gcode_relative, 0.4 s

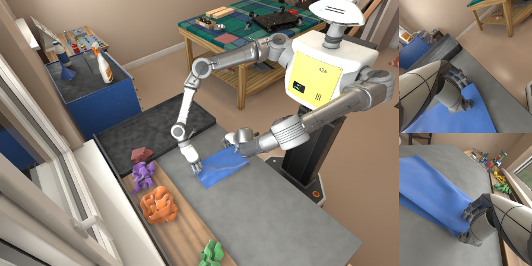R 656 -217 21, -1 1 -100, 8 100 1, 35, tips 14 25 134, 25 76 136, 6 77 135, -11 77 132. L 411 -191 20, 0 0 -100, 8 100 0, 36, tips 14 -25 134, 25 -77 135, 7 -77 135, -12 -77 131. Base. Camera 1027 448 1061, -37 -59 -72, -81 59 -7

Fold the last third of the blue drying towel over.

T1 G91 G1 X0.3 Y0.3 Z-1.1
T2 G91 G1 X-0.4 Y-0.4 Z-1.4 A0.0 B0.0 C0.0 S35.7
